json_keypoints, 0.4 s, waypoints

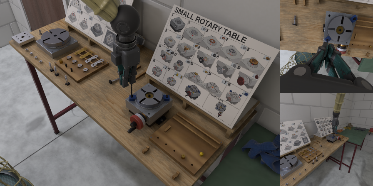R 653 -486 1044, 0 0 -100, -25 -97 0, 4. Base. Camera 181 -946 1650, 53 45 -71, 65 -76 0
{"arm": {"points": [653.5, -485.8, 1164.3, 656.3, -473.9, 1044.4, 650.3, -497.1, 1044.3]}, "base": [0.0, 0.0, 0.000]}

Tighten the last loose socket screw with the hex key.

{"arm": {"points": [653.5, -494.8, 1164.5, 650.0, -485.0, 1044.5, 656.1, -504.1, 1044.5]}}
